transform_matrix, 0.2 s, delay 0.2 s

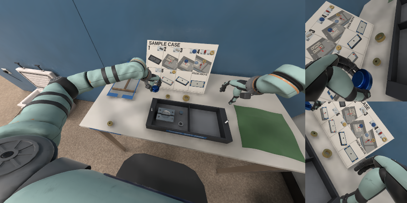R 491 -233 1024, 0 0 -100, 94 33 0, 62, tips 13 2 105, 18 76 105, 4 76 105. L 533 119 953, 0 0 -100, -82 57 0, 43, tips 13 -11 104, 18 -67 106, 3 -66 105. Base. Head 14 49. Camera 114 19 1399, 57 16 -81, 24 -97 -2
right matrix: -0.330 0.944 -0.002 0.491 0.944 0.330 -0.001 -0.233 0.000 -0.002 -1.000 1.024; gripper: 0.062; thumb: 0.013 0.002 0.105; index: 0.018 0.076 0.105; middle: 0.004 0.076 0.105
left matrix: -0.571 -0.821 0.003 0.533 -0.821 0.571 0.001 0.119 -0.003 -0.002 -1.000 0.953; gripper: 0.043; thumb: 0.013 -0.011 0.104; index: 0.018 -0.067 0.106; middle: 0.003 -0.066 0.105
base: 0.000 0.000 0.000
head: 0.249 0.849

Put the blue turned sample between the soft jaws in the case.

right matrix: -0.330 0.944 -0.002 0.491 0.944 0.330 0.000 -0.233 0.000 -0.002 -1.000 1.024; thumb: 0.013 0.002 0.104; index: 0.018 0.077 0.106; middle: 0.004 0.077 0.105
left matrix: -0.542 -0.840 -0.003 0.477 -0.840 0.542 0.001 0.077 0.001 0.003 -1.000 0.958; gripper: 0.029; thumb: 0.013 -0.019 0.104; index: 0.018 -0.061 0.105; middle: 0.003 -0.064 0.105
